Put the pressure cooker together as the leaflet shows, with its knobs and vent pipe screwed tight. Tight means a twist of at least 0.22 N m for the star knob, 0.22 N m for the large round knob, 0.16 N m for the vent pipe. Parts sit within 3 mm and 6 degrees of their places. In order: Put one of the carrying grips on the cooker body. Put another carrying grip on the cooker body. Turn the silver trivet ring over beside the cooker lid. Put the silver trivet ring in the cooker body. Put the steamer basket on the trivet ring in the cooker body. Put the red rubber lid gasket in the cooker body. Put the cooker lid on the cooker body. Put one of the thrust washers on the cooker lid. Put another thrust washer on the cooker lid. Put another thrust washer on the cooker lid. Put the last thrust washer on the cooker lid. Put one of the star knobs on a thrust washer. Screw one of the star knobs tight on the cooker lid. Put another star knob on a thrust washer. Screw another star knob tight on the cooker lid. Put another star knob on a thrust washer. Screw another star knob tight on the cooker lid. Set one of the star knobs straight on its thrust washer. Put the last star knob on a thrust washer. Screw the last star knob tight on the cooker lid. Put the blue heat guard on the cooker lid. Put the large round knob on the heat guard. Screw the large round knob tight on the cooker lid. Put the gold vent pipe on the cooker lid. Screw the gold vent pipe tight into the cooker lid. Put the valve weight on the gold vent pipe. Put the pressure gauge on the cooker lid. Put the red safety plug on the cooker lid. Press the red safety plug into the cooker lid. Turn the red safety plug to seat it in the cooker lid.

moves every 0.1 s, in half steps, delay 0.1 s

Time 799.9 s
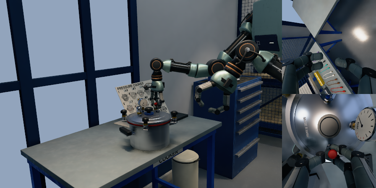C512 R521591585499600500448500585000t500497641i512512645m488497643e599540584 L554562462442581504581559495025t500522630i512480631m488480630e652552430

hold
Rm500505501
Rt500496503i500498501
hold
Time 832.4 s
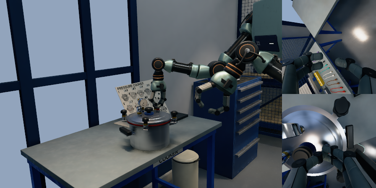C512 R521591586499600502591500542000t500492642i512490640m488490640e601543585 L554563462442581504581558495025t500522630i512480631m488480630e652552430

Rt500513494i500497499m500497499
Ri500498500
Rt500511495
Rt500513493i500501500m500501500
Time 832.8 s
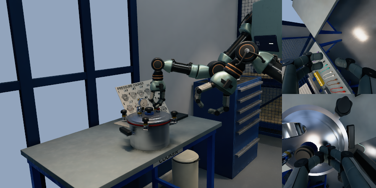C512 R520590586499600501591501542000t500495642i512486638m488485638e601543585 L554563462442581504581558495025t500522630i512480631m488480630e652552430

Rt500495504i500518509m500519509
Rt500517493i500498500m500499500
Rt500496503i500515507m500516507
Rt500519490i500491495m500491495
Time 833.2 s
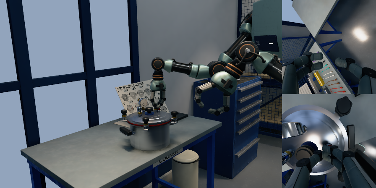C512 R520590586498600501591501542000t500494644i512491642m488491642e601543585 L554563462442581504581559495025t500522630i512480631m488480630e652552430

R513506509t500519489
hold
Rt500503499i500507503m500508503
Ri500511505m500511505
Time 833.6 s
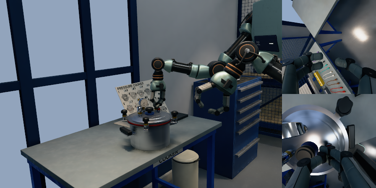C512 R520590586499600501591501542000t500499642i512486639m488485639e601543585 L554563462442581504581558495025t500522630i512480631m488480630e652552430

Rt500499501i500511506m500512506
Rt500494502i500512505m500511505
Rt500496502i500509504m500509504
Rt500519488i500489493m500489493
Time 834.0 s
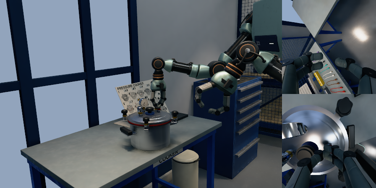C512 R521590586499600502591501542000t500493645i512497644m488497644e601543585 L555563462442581504581559495025t500522630i512480631m488480630e652552430

Rt500502499i500504501m500504501
Rt500513493i500496497m500495497
Rt500512493i500498498m500497498
Rt500516490i500488494m500488494
